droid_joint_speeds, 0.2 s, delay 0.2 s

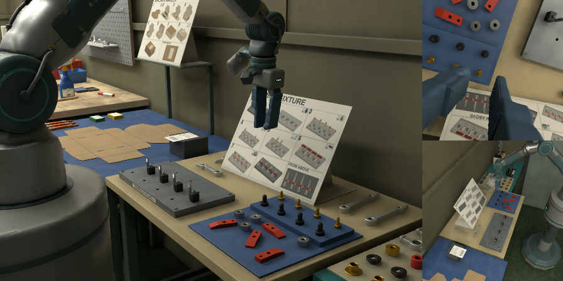R joints -4 45 82 3 53 8, 673 60 245, 0 5 -100, 9 99 5, 27. Torso joints 376. Base. Camera -197 -820 560, 60 75 -28, 78 -63 -3

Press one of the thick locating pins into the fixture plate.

[0.00, -0.01, 0.01, 0.00, 0.00, 0.00, 0.70, -0.089, 0.000, 0.000, 0.00]
